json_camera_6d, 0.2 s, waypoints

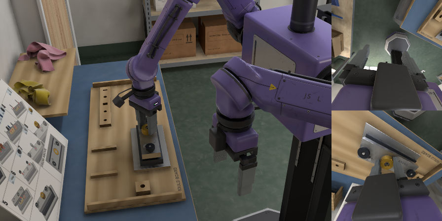R -58 52 1243, 5 82 56, 72 36 -59, 36. L 135 124 808, 5 82 57, -35 -52 78, 94. Base. Camera 837, -5 -82 -57
{"right": {"position": [-0.058, 0.052, 1.243], "rotation": [0.693, -0.435, 0.575, 0.719, 0.362, -0.593], "gripper": 0.036}, "left": {"position": [0.135, 0.124, 0.808], "rotation": [-0.937, 0.236, -0.258, -0.346, -0.519, 0.781], "gripper": 0.094}, "base": [0.000, 0.000, 0.000]}

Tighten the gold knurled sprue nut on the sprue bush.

{"right": {"position": [-0.057, 0.051, 1.244], "rotation": [0.692, -0.442, 0.570, 0.720, 0.364, -0.592], "gripper": 0.050}, "left": {"position": [0.135, 0.124, 0.808], "rotation": [-0.937, 0.236, -0.259, -0.346, -0.520, 0.781], "gripper": 0.094}, "base": [0.000, 0.000, 0.000]}
